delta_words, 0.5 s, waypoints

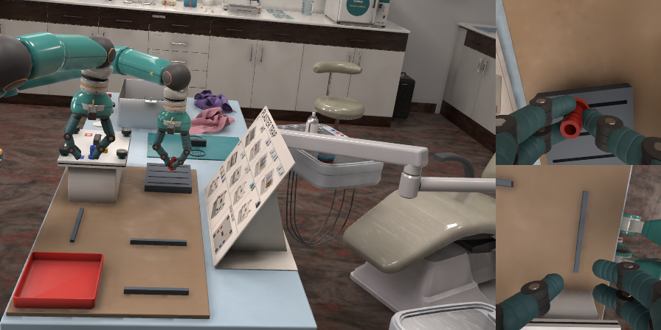R -319 521 1308, -10 100 -1, -96 -10 -28, 24, tips 0 -21 145, 12 20 146, -12 20 146. L -145 614 1530, 0 100 0, -100 0 6, 4, tips 0 10 144, 12 -10 145, -12 -11 146. Base. Camera 720, 4 37 93, 99 -10 0

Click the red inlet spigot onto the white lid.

R right 0 tipaway 0 close 1t500500500i500500500m500500500 L left 163 up 90 away 75 tipaway 0 close 4t500493497i500505498m500506498
